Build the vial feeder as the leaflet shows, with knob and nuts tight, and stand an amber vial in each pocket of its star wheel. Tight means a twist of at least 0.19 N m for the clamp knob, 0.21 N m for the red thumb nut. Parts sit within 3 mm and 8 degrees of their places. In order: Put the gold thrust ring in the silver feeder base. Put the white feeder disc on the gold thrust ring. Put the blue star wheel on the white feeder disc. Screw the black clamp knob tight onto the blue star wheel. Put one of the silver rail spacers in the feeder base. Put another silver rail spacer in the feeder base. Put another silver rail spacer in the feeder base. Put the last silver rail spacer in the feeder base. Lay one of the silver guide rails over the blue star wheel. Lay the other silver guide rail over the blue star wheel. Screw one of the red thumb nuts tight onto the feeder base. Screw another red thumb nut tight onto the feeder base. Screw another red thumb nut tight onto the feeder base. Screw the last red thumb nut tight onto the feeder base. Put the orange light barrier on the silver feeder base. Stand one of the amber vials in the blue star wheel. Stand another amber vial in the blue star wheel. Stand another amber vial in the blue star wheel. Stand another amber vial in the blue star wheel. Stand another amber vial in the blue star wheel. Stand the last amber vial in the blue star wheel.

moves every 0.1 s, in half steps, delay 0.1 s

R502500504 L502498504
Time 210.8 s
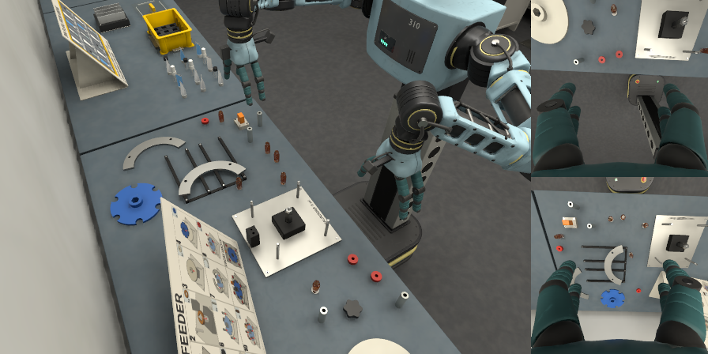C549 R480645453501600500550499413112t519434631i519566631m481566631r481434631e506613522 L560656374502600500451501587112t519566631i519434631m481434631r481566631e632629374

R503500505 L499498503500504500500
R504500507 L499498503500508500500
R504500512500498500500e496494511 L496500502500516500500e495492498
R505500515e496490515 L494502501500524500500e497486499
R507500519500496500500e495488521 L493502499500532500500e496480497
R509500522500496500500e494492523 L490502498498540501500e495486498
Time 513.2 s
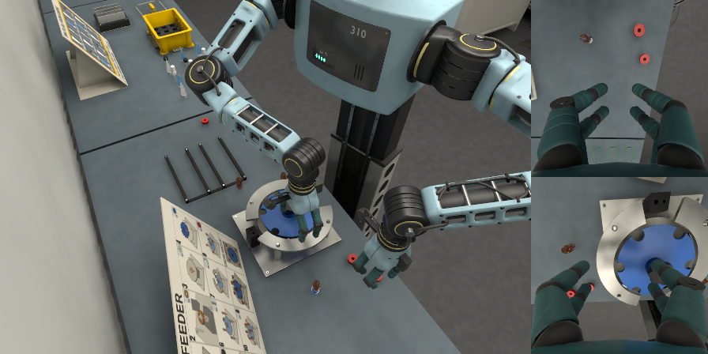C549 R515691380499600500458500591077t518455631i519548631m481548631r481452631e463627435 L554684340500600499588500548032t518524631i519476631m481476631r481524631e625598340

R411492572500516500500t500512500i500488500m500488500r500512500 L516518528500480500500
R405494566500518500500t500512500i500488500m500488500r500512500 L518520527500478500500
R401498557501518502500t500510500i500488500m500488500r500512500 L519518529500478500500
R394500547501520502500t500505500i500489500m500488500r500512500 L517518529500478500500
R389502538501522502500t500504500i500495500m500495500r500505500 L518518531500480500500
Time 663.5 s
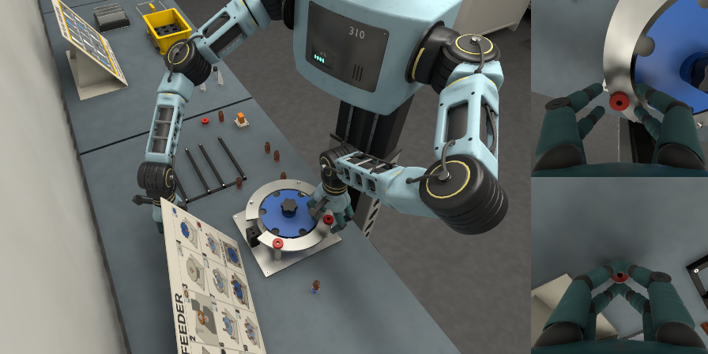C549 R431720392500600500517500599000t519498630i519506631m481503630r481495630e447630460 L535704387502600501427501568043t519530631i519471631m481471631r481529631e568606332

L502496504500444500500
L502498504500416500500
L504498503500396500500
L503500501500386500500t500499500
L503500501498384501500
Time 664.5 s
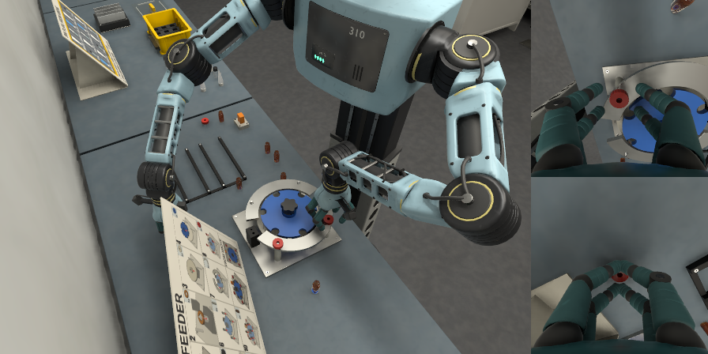C549 R431720392500600500517500599000t519498630i519506631m481503630r481495630e447630460 L536703387500600501410501457042t519529631i519471631m481471631r481529631e579617332

L503500501500382500500
L503500501500382500500
L503500501500382500500
L504500503500382500500
L501500502498382501500
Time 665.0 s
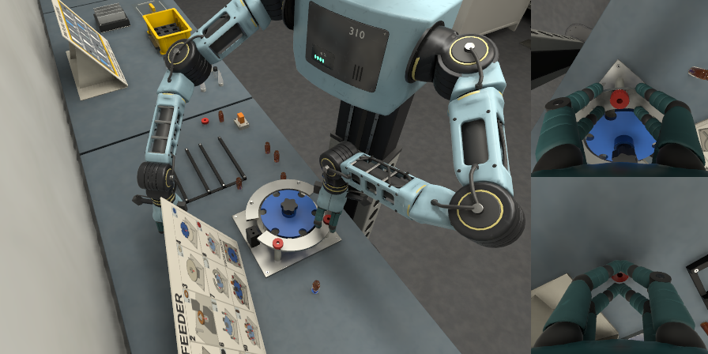C549 R431720392500600500517500599000t519498630i519506631m481503630r481495630e447630460 L537703387500600502468501405042t519529631i519471631m481471631r481529631e584622334

L501500502498382501500
L501500502500382500500
L501500502500382500500
L501500502500382500500e519522511
L501500502500382500500e519520511
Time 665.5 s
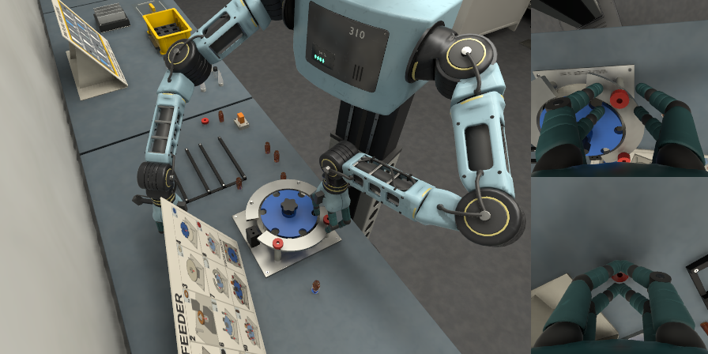C549 R431720392500600500517500599000t519498630i519506631m481503630r481495630e447630460 L537703388499600500539501408042t519529631i519471631m481471631r481529631e589628337

L502500499498382501500e519520511
L503500501498382501500
L502500499498382501500
L503500501501382502500
L503500501501382502500
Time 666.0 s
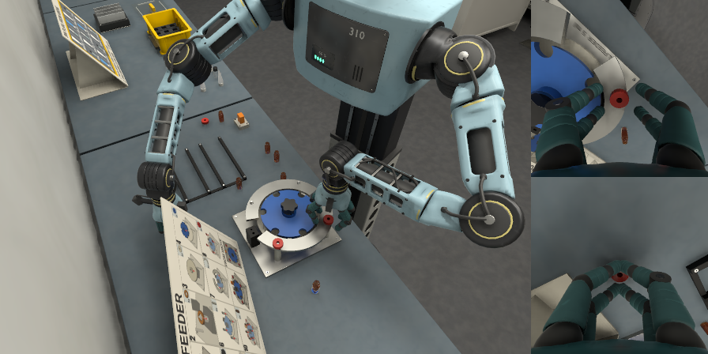C549 R432720392500600500517500599000t519498630i519506631m481503630r481495630e447630460 L536703388499600499596500472042t519529631i519471631m481471631r481529631e593633339

L503500501500382500500
L501500502500382500500e515520517
L501500502498382501500
L499500503498382501500
L500500504498382501500
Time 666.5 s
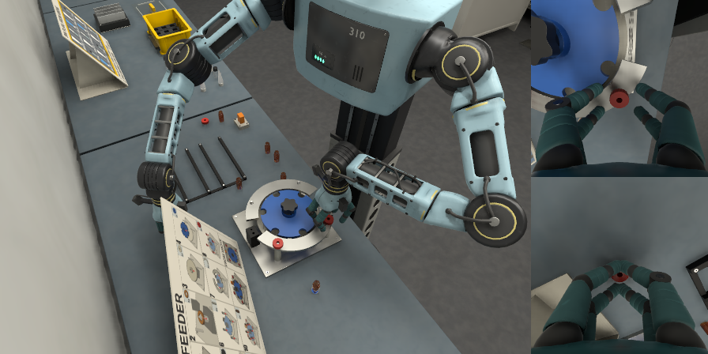C549 R432720392500600500517500599000t519498630i519506631m481503630r481495630e447630460 L536703388500600499587500550042t519529631i519471631m481471631r481529631e597637343

L502498504500382500500
L502498504500382500500
L504498503500382500500e516520523
L504500503498386501500e514520522
L505500502498402501500
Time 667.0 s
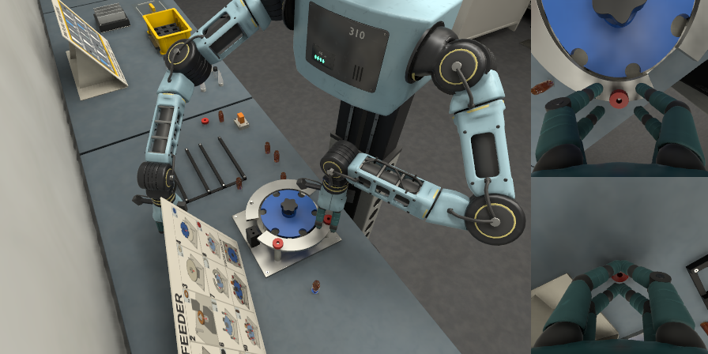C549 R432720392500600500517500599000t519498630i519506631m481503630r481495630e447630460 L535703388501600500525500597042t519529631i519471631m481471631r481529631e601642348

L512500505498424501500
L517500507500448500500
L523502506500466500500
L523504506500480500500
L521504505
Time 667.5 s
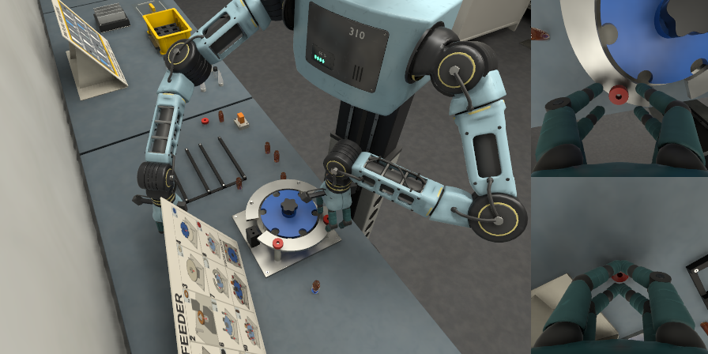C549 R432720392500600500517500599000t519498630i519506631m481503630r481495630e447630460 L537703389501600500474501596042t519529631i519471631m481471631r481529631e604644351

L514504506
L509504504
hold
hold
hold
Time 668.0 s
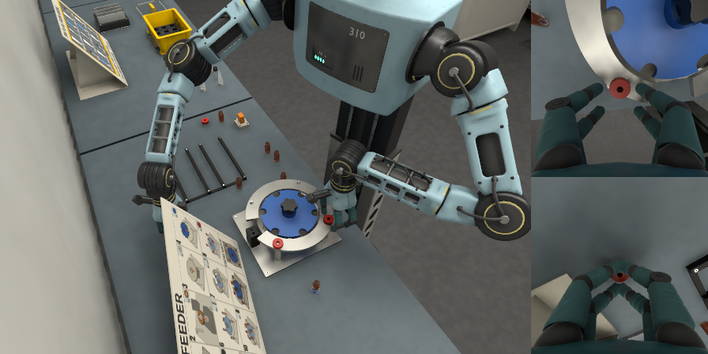C549 R432720392500600500517500599000t519498630i519506631m481503630r481495630e447630460 L540704389501600500469501595042t519529631i519471631m481471631r481529631e607644351

Lt500495500i500504500m500504500r500495500
Li500505500
Lt500494500m500504500r500495500
Lt500494500i500505500m500504500r500495500
Lt500494500i500505500m500504500r500495500
Lt500494500i500505500m500504500r500495500
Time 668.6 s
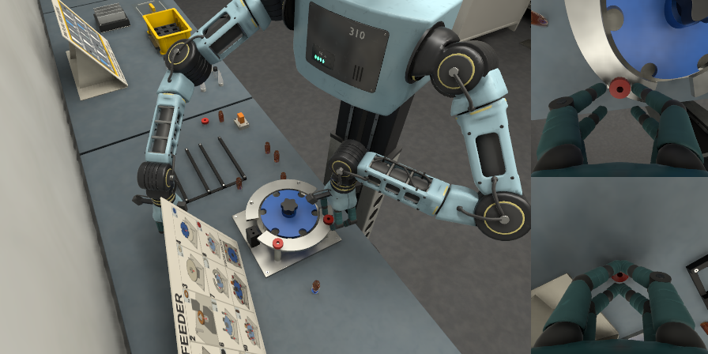C549 R432720392500600500517500599000t519498630i519506631m481503630r481495630e447630460 L540704389501600500469501595031t519522631i519475631m481475631r481524631e607644351

Lt500500499i500505500m500504500r500495500
Li500505500m500504500r500495500
Lt500501499i500499500m500504500r500495500
Li500499500m500504500r500495500
Lm500504500r500495500
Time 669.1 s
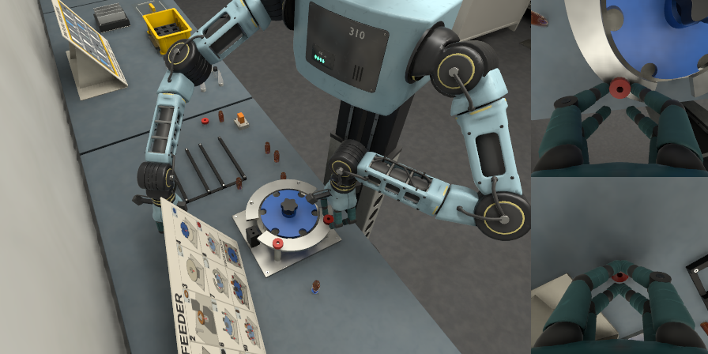C549 R432720392500600500517500599000t519498630i519506631m481503630r481495630e447630460 L540704389501600500469501595025t519521631i519480631m481480631r481517631e607644351

Lm500504500r500495500
Lm500504500r500495500
Lm500498500r500495500
Lr500495500
Lr500495500
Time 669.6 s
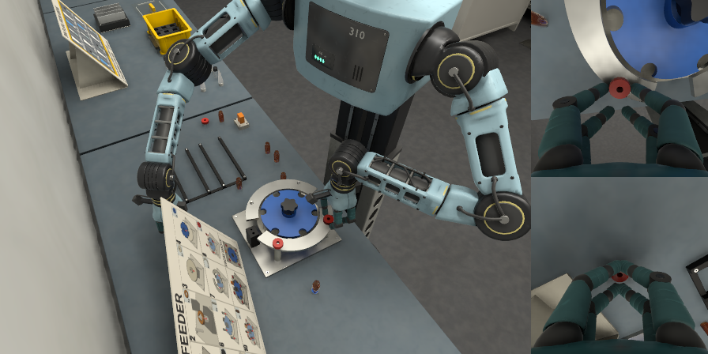C549 R432720392500600500517500599000t519498630i519506631m481503630r481495630e447630460 L540704389501600500469501595027t519521631i519478631m481485631r481511631e607644351

Li500501500m500500501r500497500
Lt500495498i500509497m500509497r500493496
Lt500489497i500518494m500518494r500486492
Lt500485495i500523491m500522490r500481489
L503500501500502500500r500485491
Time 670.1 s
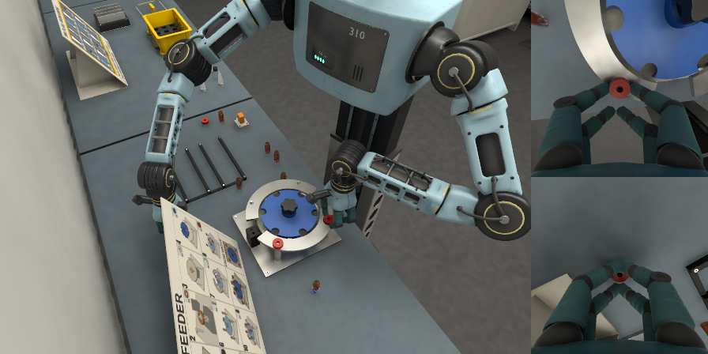C549 R432720392500600500517500599000t519498630i519506631m481503630r481495630e447630460 L540704389501600500469501595023t519520630i519481631m481489629r481502629e607644351

L502500499500516500500t500486495i500522491m500516492r500485491
L503500496500530500500
L502500495500544500500
L504498494500550500500
L501498493500554500500
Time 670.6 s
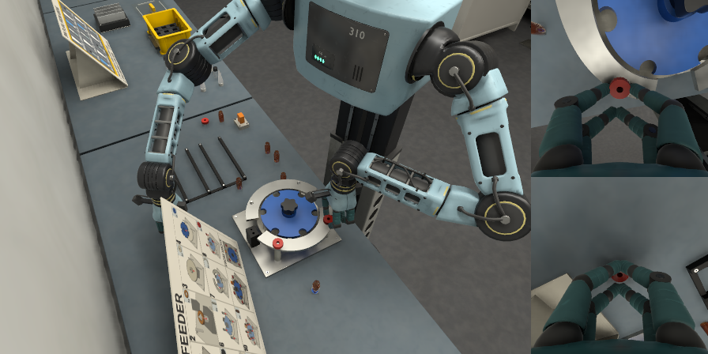C549 R432720392500600500517500599000t519498630i519506631m481503630r481495630e447630460 L540705389501600500478501598021t519519630i519481631m481490629r481501628e607643350

L501498493500554500500
L498500492500554500500
L499498494500554500500
L499498494500554500500e489482483
L499498494500554500500e489482483
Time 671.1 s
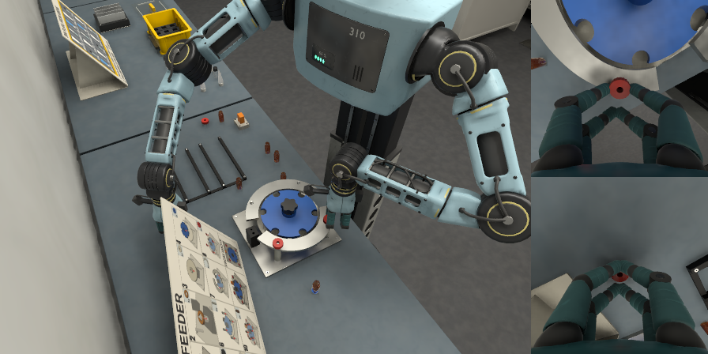C549 R432720392499600500517500599000t519498630i519506631m481503630r481495630e447630460 L540705387501600499518501598021t519519630i519481631m481490629r481501628e606640348

L497500495500554500500e489484483
L497500495500554500500
L497498495500554500500
L497498495500554500500
L496498496500554500500
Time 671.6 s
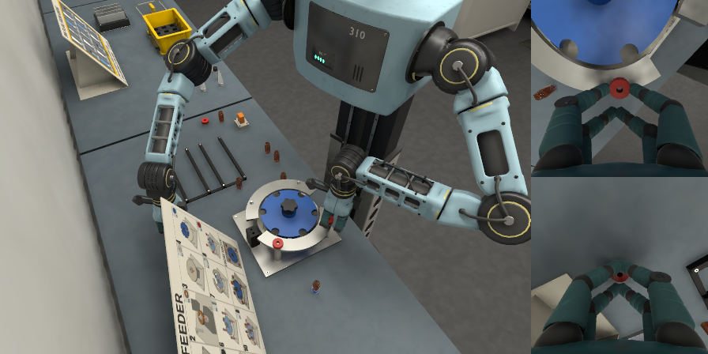C549 R432720392499600500517500599000t519498630i519506631m481503630r481495630e447630460 L540705386501600499552501585021t519519630i519481631m481490629r481501628e604638345

L496498496500554500500
L496496496501554502500
L496496496501554502500
L496498496500554500500
L496498496500554500500
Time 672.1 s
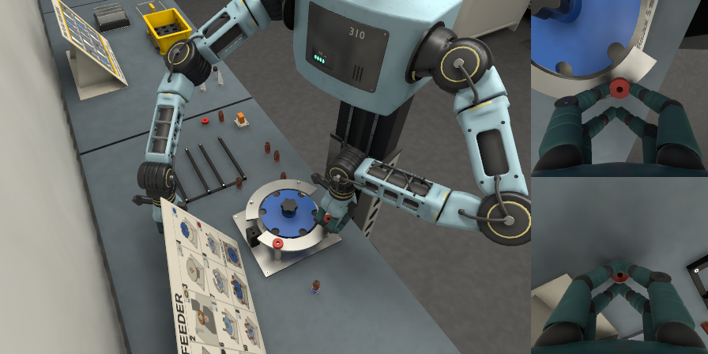C549 R432720392500600500517500599000t519498630i519506631m481503630r481495630e447630460 L539704384500600499579501561021t519519630i519481631m481490629r481501628e602636343

L495498498500554500500
L493498499500554500500
L493498499500554500500
L493498499500554500500e480488488
L494498501500554500500
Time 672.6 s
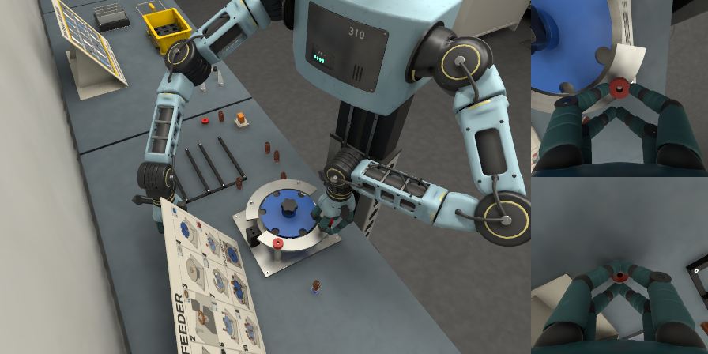C549 R431720392500600500517500599000t519498630i519506631m481503630r481495630e447630460 L537704384500600499596501528021t519519630i519481631m481490629r481501628e600634341

L494498501500554500500
L494498501500554500500
L494498501500554500500
L494498501500554500500
L493498504500554500500
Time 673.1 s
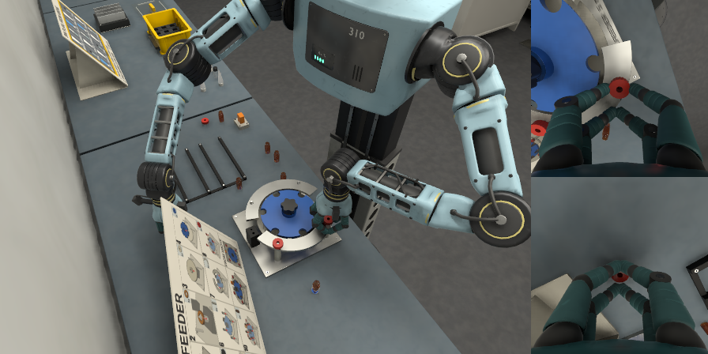C549 R431720392500600500517500599000t519498630i519506631m481503630r481495630e447630460 L536704383499600499600501492021t519519630i519481631m481490629r481501628e597632340

L493498504500554500500
L493498504500554500500
L493498504500554500500
L494498505500554500500
L494500505500554500500
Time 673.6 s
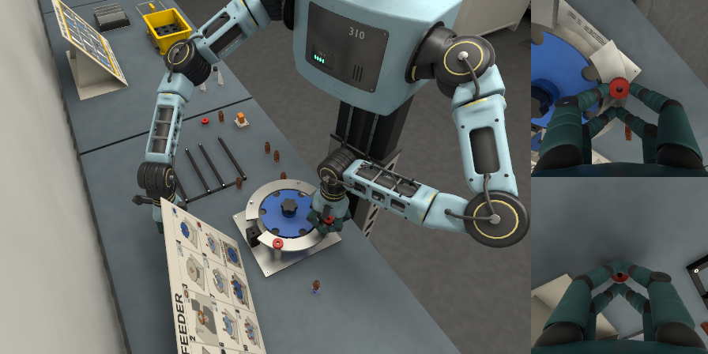C549 R431720392500600500517500599000t519498630i519506631m481503630r481495630e447630460 L534704384499600499590501456021t519519630i519481631m481490629r481501628e594631339

L496500506500554500500
L496500506500554500500
L497498508500554500500
L497498508500554500500e478488491
L497498508500554500500
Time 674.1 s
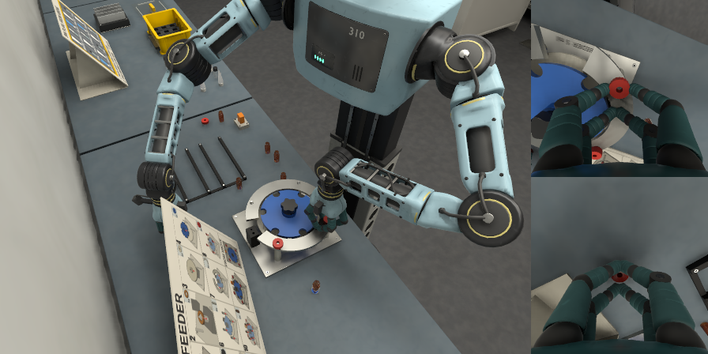C549 R431720392500600500517500599000t519498630i519506631m481503630r481495630e447630460 L533705385498600499571501429021t519518630i519481631m481490629r481501628e591630338

L498498510500554500500
L498500510500554500500i501523490
L500500509500554500500
L500500509500554500500
L500500509499554498500
